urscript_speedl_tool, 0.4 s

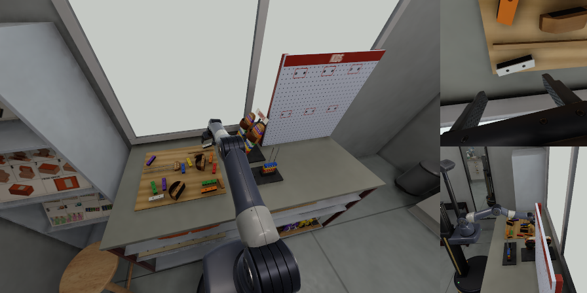R -82 695 818, -24 88 42, -88 0 -48, 94. Base. Head -12 43. Camera 781, 0 68 73, 100 0 0

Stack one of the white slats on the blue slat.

speedl(in_tool([-0.009, 0.017, 0.049, 0.00, -0.01, 0.03]), a=5)
rq_move(38)
set_base([0.000, 0.000, 0.000])
set_head([0.00, 0.00])
